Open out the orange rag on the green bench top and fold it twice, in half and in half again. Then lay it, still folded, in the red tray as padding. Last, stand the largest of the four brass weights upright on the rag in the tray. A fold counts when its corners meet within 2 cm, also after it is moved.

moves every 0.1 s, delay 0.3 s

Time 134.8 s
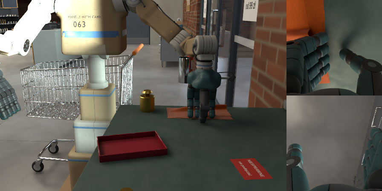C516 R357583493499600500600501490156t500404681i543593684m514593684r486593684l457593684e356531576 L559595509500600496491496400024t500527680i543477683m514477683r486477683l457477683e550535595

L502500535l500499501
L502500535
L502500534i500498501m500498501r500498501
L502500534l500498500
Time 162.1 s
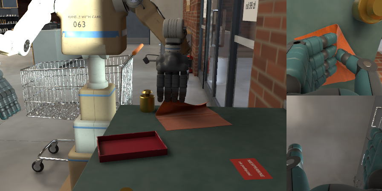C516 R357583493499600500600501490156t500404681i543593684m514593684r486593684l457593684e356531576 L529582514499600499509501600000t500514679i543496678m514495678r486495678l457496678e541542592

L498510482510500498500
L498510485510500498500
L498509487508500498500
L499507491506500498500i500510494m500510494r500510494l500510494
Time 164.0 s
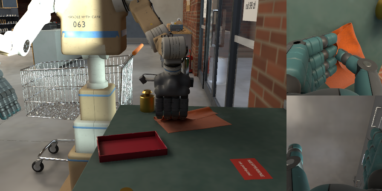C516 R357583493499600500600501490156t500404681i543593684m514593684r486593684l457593684e356532576 L528591498502596527508473596000t500514679i543496678m514496678r486496678l457496678e519526565

L493487493496500500500
L493489492495500500500
L493491491496500501500
L492494491496500501500
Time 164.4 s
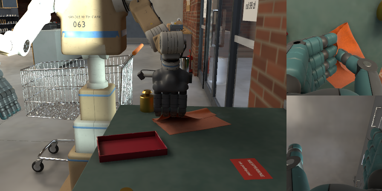C516 R357583493499600500600501490156t500404681i543593684m514593684r486593684l457593684e356532576 L525587495502598521509479597000t500514679i543496678m514496678r486496678l457496678e519526565

L492495491496500500500
L494497494
L496497497498500500500
hold
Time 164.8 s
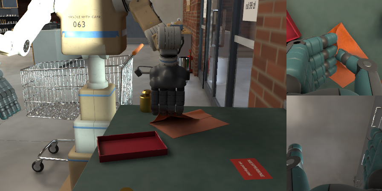C516 R357583493499600500600501490156t500404681i543593684m514593684r486593684l457593684e356532576 L523585490501599516509484598000t500514679i543496678m514496678r486496678l457496678e518524564

hold
hold
hold
hold
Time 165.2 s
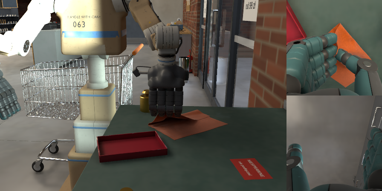C516 R357583493499600500600501490156t500404681i543593684m514593684r486593684l457593684e356532576 L522585488501599514509486599000t500514679i543496678m514496678r486496678l457496678e517524563

L500499501499497500500
L501500500499494500500
L502501499498490499500
L503503498497487499500
L505504497497484499500
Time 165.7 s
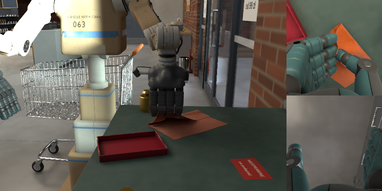C516 R357583493499600500600501490156t500404681i543593684m514593684r486593684l457593684e356532576 L522585488501599513506487599000t500514679i543496678m514496678r486496678l457496678e517524563

L506504496497483500500
L505504496497484500500
L504504497497485500500i500510494m500510494r500510494l500510494
L502502499497489500500
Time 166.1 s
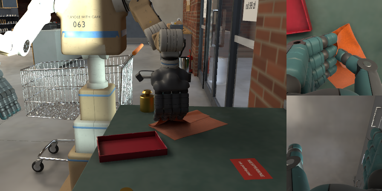C516 R357583493499600500600501490156t500404681i543593684m514593684r486593684l457593684e356532576 L524588485499599510485490598000t500514679i543496677m514496678r486496678l457496677e517523563

L501500501498493500500
hold
hold
hold
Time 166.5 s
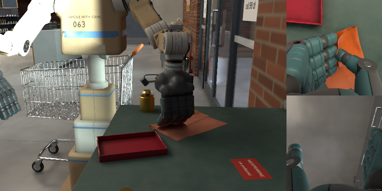C516 R357583493499600500600501490156t500404681i543593684m514593684r486593684l457593684e356532576 L526591483497600506466493594000t500514679i543496677m514496677r486496677l457496677e518522563

Lt500490497i500505498m500506498r500506498l500505498
Lt500512502i500485506m500485506r500485506l500485506
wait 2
Li500489502m500489502r500489502l500489502
Lt500504500
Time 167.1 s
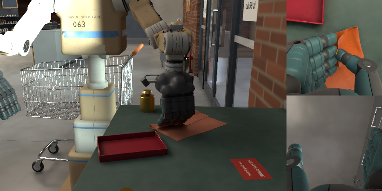C516 R357583493499600500600501490156t500404681i543593684m514593684r486593684l457593684e356532576 L526591483497600506465494594000t500517680i543491680m514491680r486491680l457491680e518522563

hold
hold
hold
hold
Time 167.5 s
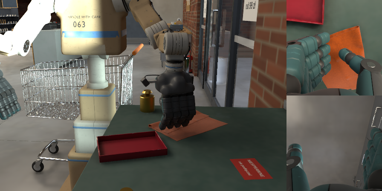C516 R357583493499600500600501490156t500404681i543593684m514593684r486593684l457593684e356532576 L526591483497600506465494594022t500526681i543478683m514478683r486478683l457478683e518522563

hold
hold
L498497505
hold
L499497504
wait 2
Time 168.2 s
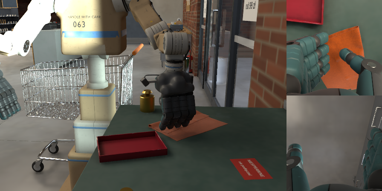C516 R357583493499600500600501490156t500404681i543593684m514593684r486593684l457593684e356532576 L526590483497600506465494594024t500526681i543477683m514477683r486477683l457477683e519523563

L499493503
L500488504500499499500
L505485505500498499500
L512486508499496500500
L522490511499494500500
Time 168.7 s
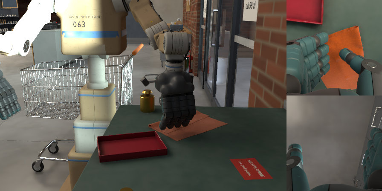C516 R357583493499600500600501490156t500404681i543593684m514593684r486593684l457593684e356532576 L526589483498600506465494594024t500526681i543477683m514477683r486477683l457477683e519523563

L531496513499492500500
L534500513500491500500
L534502514500491500500
L527504512499492500500
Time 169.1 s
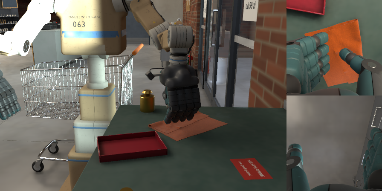C516 R357583493499600500600501490156t500404681i543593684m514593684r486593684l457593684e356532576 L532585485498600505460495592024t500527681i543477683m514477683r486477683l457477683e524524566

L521506510499494499500
L511505506
L504503504
L499501503
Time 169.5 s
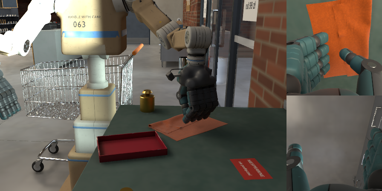C516 R357583493499600500600501490156t500404681i543593684m514593684r486593684l457593684e356532576 L546587489497600504449495586024t500526681i543476683m514476683r486476683l457476683e532523570

R499498502
hold
hold
L499500502500498500500
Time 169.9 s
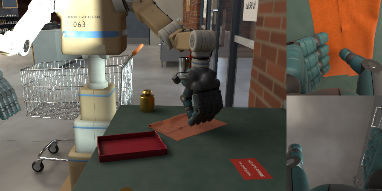C516 R357583493499600500600501490156t500404681i543593684m514593684r486593684l457593684e356532576 L550590490498600504447495584024t500527681i543476683m514476683r486476683l457476683e533523571

L499502500
L500505498500497500500
L500507498499497500500
L500508499499498500500
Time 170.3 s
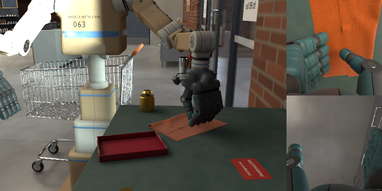C516 R357583493499600500600501490156t500404681i543593684m514593684r486593684l457593684e356532576 L550590490498600504445495584024t500527681i543476683m514476683r486476683l457476683e533523570

L499506501
L498502502500499499500
L498501504
hold
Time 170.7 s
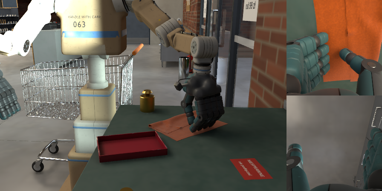C516 R357583493499600500600501490156t500404681i543593684m514593684r486593684l457593684e356532576 L551595488497600504443495582024t500527681i543476683m514476683r486476683l457476683e530520567

hold
hold
L500500508500502500500
L502500513500505500500
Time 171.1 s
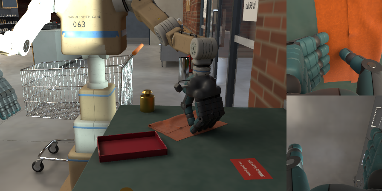C516 R357583493499600500600501490156t500404681i543593684m514593684r486593684l457593684e356532576 L551595488498600504442496582024t500527681i543477683m514477683r486477683l457477683e529519566

L506500521500509501500
L509500526500513501500
L512500530500516500500
L512500531501517500500
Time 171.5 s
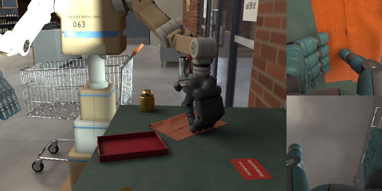C516 R357583493499600500600501490156t500404681i543593684m514593684r486593684l457593684e356531576 L552595491498600503449497586024t500527681i543477683m514477683r486477683l457477683e533524571

L512500531501517501500
L511500530501516501500
L509500532501514501500
L505500534501511501500
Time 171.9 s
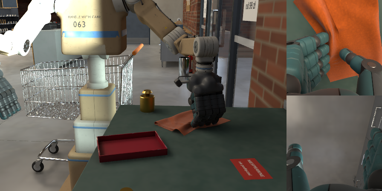C516 R357583493499600500600501490156t500404681i543593684m514593684r486593684l457593684e356532576 L557595501499600503468497595024t500526680i543477683m514477683r486477683l457477683e540530580

L501500535501509500500
L499500535502508500500
L498500535502507501500
L498500535501506501500
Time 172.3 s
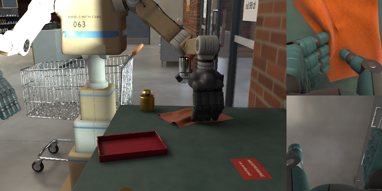C516 R357583493499600500600501490156t500404681i543593684m514593684r486593684l457593684e356531576 L560595513500600503487497599024t500526680i543477683m514477683r486477683l457477683e549534593

L498500536501507501500
L497500536501507501500
L498500534502506500500
L498500531502505500500
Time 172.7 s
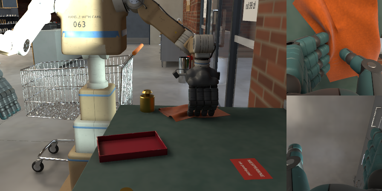C516 R357583493499600500600501490156t500404681i543593684m514593684r486593684l457593684e356531576 L560595529500600503499497600024t500526680i543477683m514477683r486477683l457477683e559535611

L498500523501504501500
L498500516501503501500
L499500510
hold
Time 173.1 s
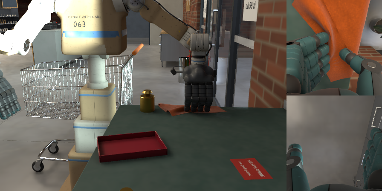C516 R357582493499600500600501490156t500404681i543593684m514593684r486593684l457593684e356531576 L559595540501600503507497600024t500526680i543477683m514477683r486477683l457477683e564533620

hold
hold
hold
hold
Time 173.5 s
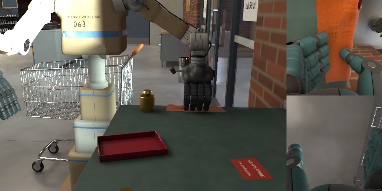C516 R357583493499600500600501490156t500404681i543593684m514593684r486593684l457593684e356531576 L559595542501600503509497600024t500526680i543477683m514477683r486477683l457477683e566531624

hold
hold
L499500498
L498500492
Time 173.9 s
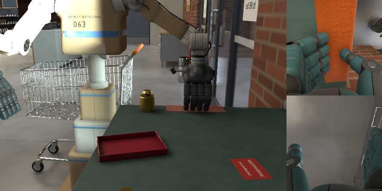C516 R357583493499600500600501490156t500404681i543593684m514593684r486593684l457593684e356531576 L559595542500600503509497600024t500526680i543477683m514477683r486477683l457477683e566531624

L497500482
L496500475
L495500470
L495500468
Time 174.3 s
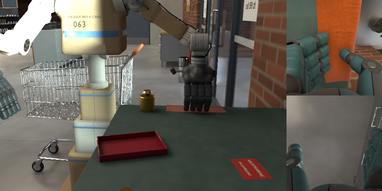C516 R357582493499600500600501490156t500404681i543593684m514593684r486593684l457593684e356531576 L559595539500600504508496600023t500526680i543477683m514477683r486477683l457477683e565533622

L495500468
L494500468
L494500468
L494500468
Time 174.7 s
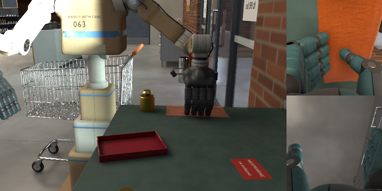C516 R357583493499600500600501490156t500404681i543593684m514593684r486593684l457593684e356531576 L558595524500600504508496600023t500526680i543478683m514478683r486478683l457478683e555537605

L495500469
L495500472
L496500480
L497500488
